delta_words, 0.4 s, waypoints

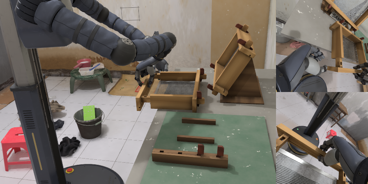R -7 546 1291, 0 100 -1, -98 0 21, 10, tips 14 34 124, 23 60 126, 5 60 125, -10 43 56, -22 42 51. L 58 569 1483, -28 37 -89, -86 -50 6, 24, tips 15 -27 124, 21 -67 125, 4 -66 125, -13 -67 122, -28 -69 109. Camera 1413, -3 41 91, 100 8 0

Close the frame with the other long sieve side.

R right 6 up 1 near 2 tipaway 0 close 10t501521492i498490496m500487494r500500500l500500500 L right 0 open 1t500500500i500500500m500500500r500500500l500500500
